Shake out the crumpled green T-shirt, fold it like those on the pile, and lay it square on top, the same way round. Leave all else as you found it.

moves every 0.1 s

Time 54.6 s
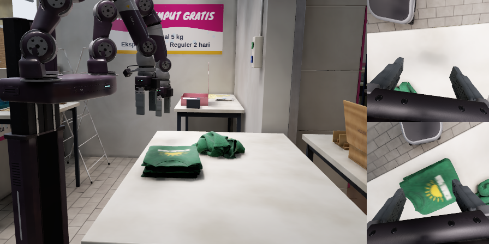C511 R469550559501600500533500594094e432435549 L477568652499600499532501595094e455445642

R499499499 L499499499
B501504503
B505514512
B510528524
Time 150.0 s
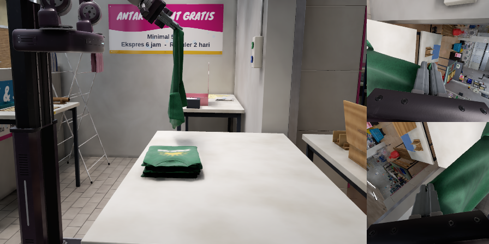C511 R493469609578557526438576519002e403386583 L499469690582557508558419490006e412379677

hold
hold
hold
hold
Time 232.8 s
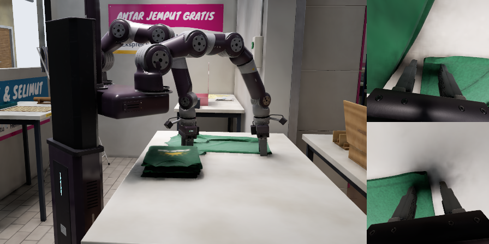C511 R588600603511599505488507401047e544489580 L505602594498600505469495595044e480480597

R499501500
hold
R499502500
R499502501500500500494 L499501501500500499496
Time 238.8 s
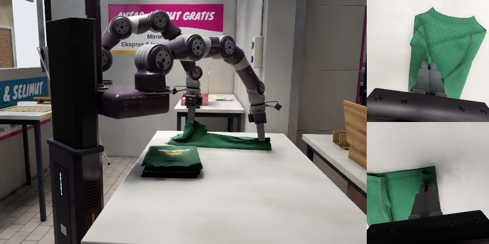C511 R591590623517599498493500400003e538490591 L510577642494600501521501598004e473463630

R500501506 L501508518500505500500
R500501506 L502508518500505500500
R500501505 L501508516500505499500
R500502505 L501509515500505499500
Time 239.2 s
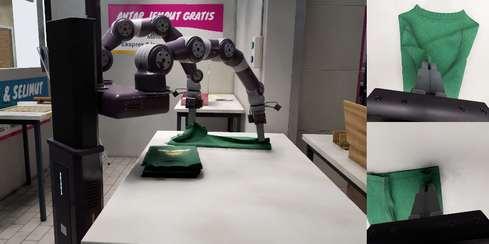C511 R591592626517599498493500400003e538493592 L511581651494600500529502596004e474467635

R500502505 L501510514500505499500
R499503504 L501512514500505499500
R500503504500500499500 L501513513501504499500
R499504504 L501514512501504499500
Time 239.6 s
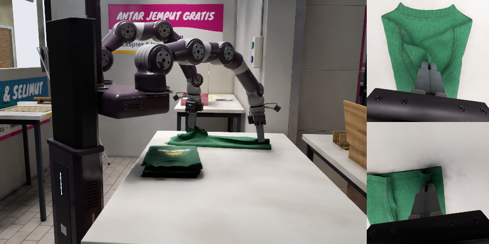C511 R592593628518598498493499400003e537496593 L512587656495600500535501594004e476472639

R500504504 L501515512500504499500
R500504504 L501514512500504499500
R499504503 L500511510500503499500
R499502502 L500508506500502499500
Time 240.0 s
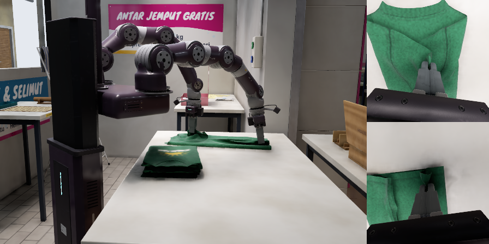C511 R592595630518598498493499400003e537500594 L513592661496600500540502592004e477478643

R499500501 L500504503
L499500501501501500500
hold
L499499500
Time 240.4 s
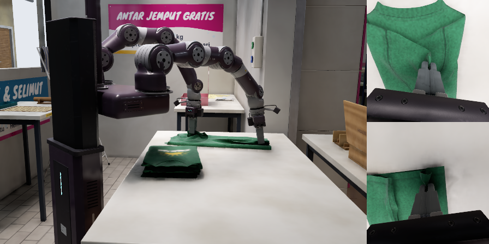C511 R592596630518598498493500400003e537500594 L513593661496600501541501591004e477479643

hold
hold
R499499499
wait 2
R499499503500500499514 L500500504500500500514
R500499508500500498531 L502501508500500500531
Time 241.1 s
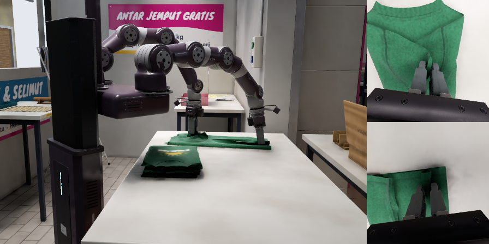C511 R592596631519598498493500400030e537501595 L513593663496600501541501591028e477479644

R500499511500500498500 L502501511
R500498512500500497500 L502501512
R500498513500500496500 L503499513
R499498514500500495500 L503498514
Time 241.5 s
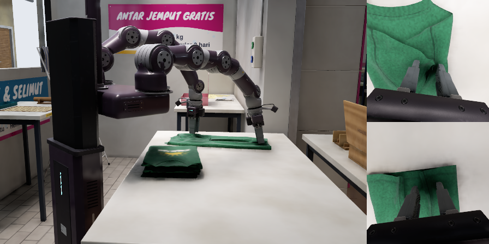C511 R593596637523597498493500400034e535504597 L515594668496600500541501591035e477482646

R499496514500500495500 L503495514
R500493513500500495507 L503492512500500500507
R500488510500500496500 L503486510
R500480507500500497508 L502480508500500500513
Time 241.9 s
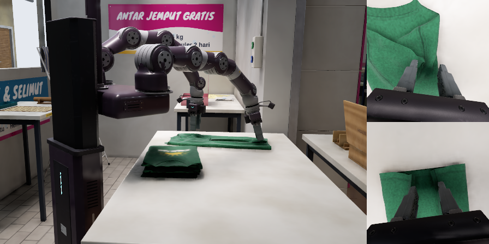C511 R593593642528596498492500400041e532506599 L516591673496600500541502591042e477482649

R499470501 L502471504
R498464495 L502464500
R498459488 L506459496
R497459483 L508459493
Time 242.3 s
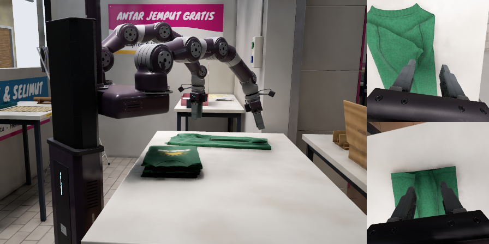C511 R593577640530595498493500400049e532491599 L519575673496600500541501591050e474473647

R498464483 L508464493
R498473486 L506473494
R499485492 L503485496
R499494496
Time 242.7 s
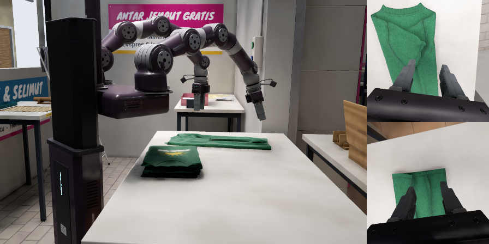C511 R592568635530595498493500400049e531479595 L521566671496600500541501591050e473467645

R499499499
hold
R497499500
R492499502500502500500 L497500501500501499500
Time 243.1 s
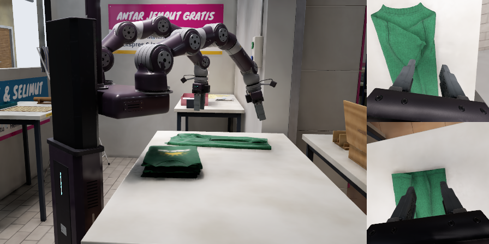C511 R592568635529596498492500400049e531479595 L521566671496600500541502591050e473467645

R485500505501505501500 L495500504501503499500
R476500509502508503500 L493501507501505499500
R470501511503511504500 L492502508501506499500
R467501513503512504500 L491502509501507499500
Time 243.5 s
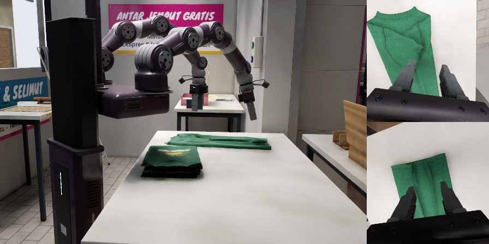C511 R582569639525597497479503402049e528477598 L519567674498600502548500588050e472466646

R466501512503512504500 L491502510501507499500
R467500512503512503500 L492503510501507499500
R466501513503512504500 L492503509501507499500
R467501513503512504500 L491502509501507499500
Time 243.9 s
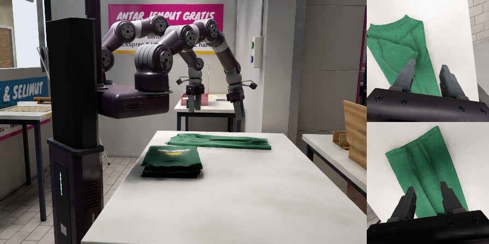C511 R568570645520598498462505407049e522474601 L515568678499600503557498582050e470466648

R467501513503512504500 L492502509501507499500
R467501513503512504500 L492502509501507499500
R467501513503512504500 L492502510501507499500
R467501512504512504500 L492502510501507499500
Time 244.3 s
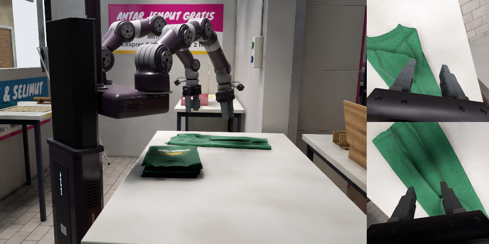C511 R554570651514599499446507416049e516473604 L512569683501600504565496576050e468466650

R467501512504512504500 L491502509501507499500
R467501513503512504500 L491502509501507498500
R467501513503512504500 L492502509501507498500
R468501513503512504500 L492502509501507499500
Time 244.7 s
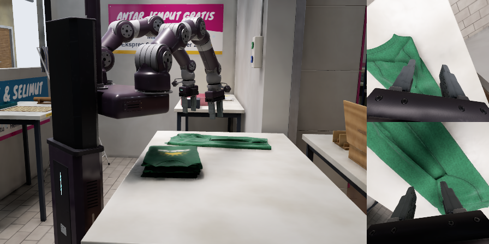C511 R541571657509600502432508427049e510472607 L509571687504600504572494569050e466465653

R469501512503511504500 L492502508501507499500
R474501510503509504500 L494502506501505499500
R481500507502507503500 L496501505501504500500
R489499503 L498500502501502500500
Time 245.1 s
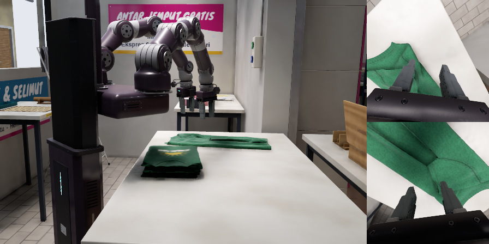C511 R532572661506600504423507436049e506471609 L507572690505600505577493564050e464466655

L499499500
hold
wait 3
R500500499 L500498498
R501500498
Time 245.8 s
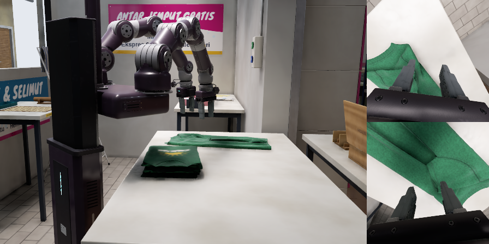C511 R531572661505600504423506437049e505471609 L507572690505600505577493563050e464466655

L500499498
hold
hold
hold
B501501497
